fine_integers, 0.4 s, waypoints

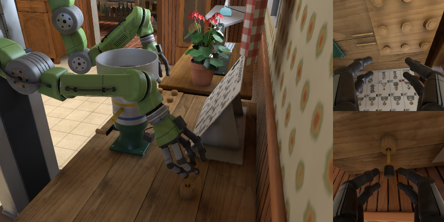R 756 -94 107, 64 -2 -77, 2 100 -1, 38, tips 18 -27 147, 18 27 147, -18 27 146, -18 -27 147. L 438 342 142, 34 0 -94, 0 100 0, 69, tips 19 43 146, 18 -43 146, -18 -43 146, -18 42 146. Base. Camera 924 -623 574, -37 79 -48, 90 43 1
75582,-9419,10702,204,24471,-144,3760,1834,-2702,14669,1842,2658,14653,-1842,2698,14643,-1842,-2699,14657,43776,34174,14183,47,27966,-13,6944,1862,4261,14613,1842,-4284,14628,-1842,-4276,14627,-1842,4239,14629,0,0,0

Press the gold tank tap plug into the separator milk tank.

75583,-9412,10751,199,24469,-149,1604,1834,-1495,14669,1842,1474,14653,-1842,1514,14642,-1842,-1507,14657,43794,34182,14172,48,27967,-12,7012,1861,4279,14614,1842,-4341,14628,-1842,-4309,14628,-1842,4271,14630,-1,-6,0
